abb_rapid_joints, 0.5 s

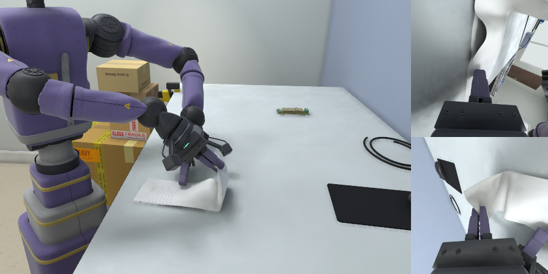R joints 83 -10 -98 54 51 -33 -50, 486 188 837, 54 54 -64, -46 -46 -76, 2. L joints 50 68 -79 103 103 -12 46, 392 167 766, 53 -60 -60, 39 -45 80, 0. Torso joints 286. Camera 943 -249 1176, -69 61 -40, 66 75 1
T_ROB_R: MoveAbsJ [83.0,-10.1,-98.0,53.8,51.2,-33.0,-50.1], vmax, fine, tool0;
T_ROB_R: g_MoveTo 1.7;
T_ROB_L: MoveAbsJ [49.9,67.9,-78.7,102.5,103.1,-11.9,45.8], vmax, fine, tool0;
T_ROB_L: g_MoveTo 0.0;
Set_torso [286.0];

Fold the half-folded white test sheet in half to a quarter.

T_ROB_R: MoveAbsJ [86.8,-7.0,-98.9,62.6,49.0,-38.4,-41.9], vmax, fine, tool0;
T_ROB_R: g_MoveTo 0.2;
T_ROB_L: MoveAbsJ [49.6,67.4,-78.7,101.7,103.4,-12.2,45.3], vmax, fine, tool0;
T_ROB_L: g_MoveTo 0.3;
Set_torso [286.8];
